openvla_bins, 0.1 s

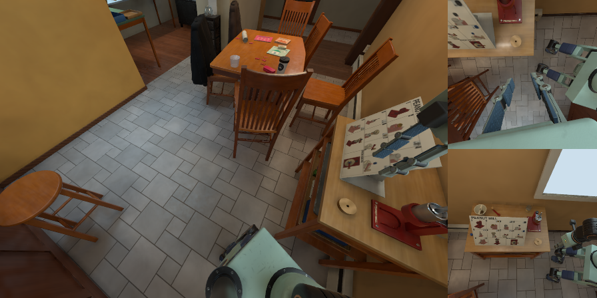R 417 31 380, 0 57 82, -26 79 -55, 45. Base. Head 50 55. Camera 690, 0 -57 -82

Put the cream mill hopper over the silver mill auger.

128 128 128 128 128 128 84 128 133 125 128 128
